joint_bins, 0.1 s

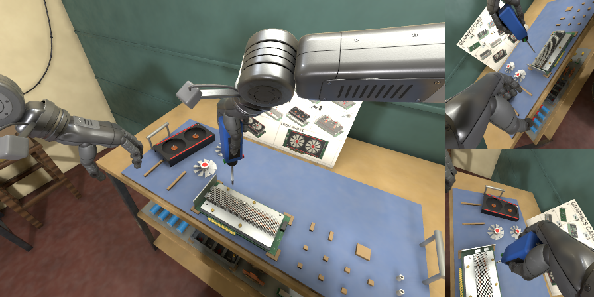R joints 127 16 -103 100 84 -62 65, 492 55 217, -2 0 -100, 91 42 -2, 36, tips 15 21 124, 21 71 125, 5 72 125, -13 66 121, -28 67 109. L joints 117 82 -95 119 107 -65 -13, 413 292 181, 0 0 -100, -65 76 1, 58, tips 15 -10 124, 21 -83 126, 4 -83 125, -12 -84 122, -27 -85 109. Torso joints 205. Base. Camera 147 16 516, 73 12 -68, 14 -99 -2

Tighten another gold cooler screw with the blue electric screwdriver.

127 126 128 126 128 128 128 56 128 128 128 128 128 128 128 128 128 128 128 128 128 128 128 128 128 128 128 128 128 128 154 128 128 128 128 128 128 128 128 128 128 128 128 128 128 128 128 128 128 128
